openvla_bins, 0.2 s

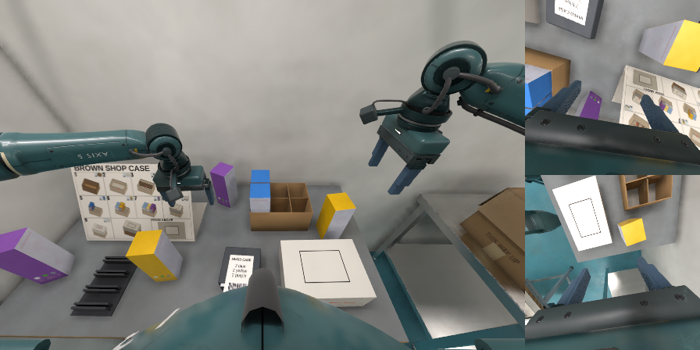R 276 -2 396, 0 74 67, -1 -67 74, 82. L -208 77 514, -1 70 71, -100 4 -5, 104. Base. Head 0 42. Camera 647, 0 -74 -67

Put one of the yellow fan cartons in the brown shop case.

128 128 128 128 128 128 189 98 144 110 125 127 127 240 128 128 128 128 128
